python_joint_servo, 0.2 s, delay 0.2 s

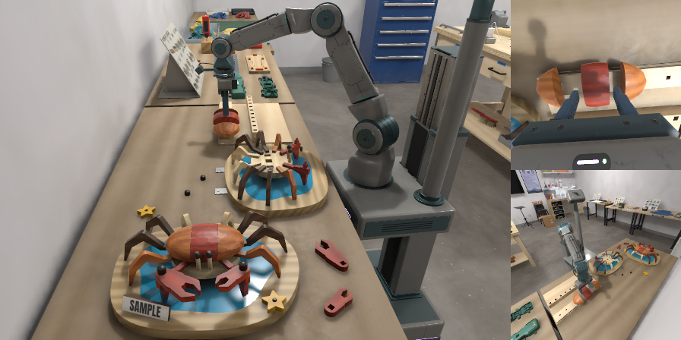R joints 54 29 32 87 -16 69 -15, 520 -279 83, 0 0 -100, -6 -100 0, 62. Torso joints 392. Base. Camera 594 1050 593, -12 -86 -50, -99 14 0
arm.servo_j([0.934, 0.508, 0.559, 1.515, -0.279, 1.202, -0.270])
arm.gripper.move(0.062)
torso.move(0.392)
base.move(0.000, 0.000, 0.000)

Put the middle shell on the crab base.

arm.servo_j([0.933, 0.521, 0.550, 1.545, -0.286, 1.160, -0.265])
